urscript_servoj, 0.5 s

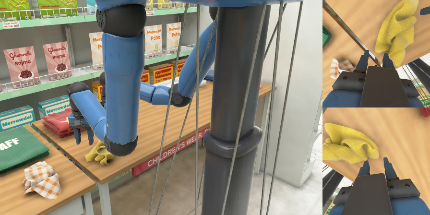R joints -29 19 85 -1 -101 -34, 503 18 889, 5 1 -100, 89 -46 4, 43. L joints -6 3 107 1 -106 -42, 457 175 890, 6 -2 -100, -74 -67 -3, 43. Torso joints 737. Base. Camera -467 606 1454, 67 -63 -40, -69 -72 -1
servoj([-0.5119, 0.3390, 1.4755, -0.0159, -1.7668, -0.5893]) # right
rq_move(139) # right
servoj([-0.0995, 0.0456, 1.8676, 0.0125, -1.8494, -0.7270]) # left
rq_move(140) # left
set_torso([0.737])
set_base([0.000, 0.000, 0.0000])

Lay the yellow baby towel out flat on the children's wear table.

servoj([-0.4667, 0.3887, 1.2704, 0.0599, -1.6837, -0.4662]) # right
rq_move(161) # right
servoj([-0.0753, 0.0640, 1.7147, 0.0548, -1.8057, -0.6061]) # left
rq_move(161) # left
set_base([0.000, 0.000, 0.0002])
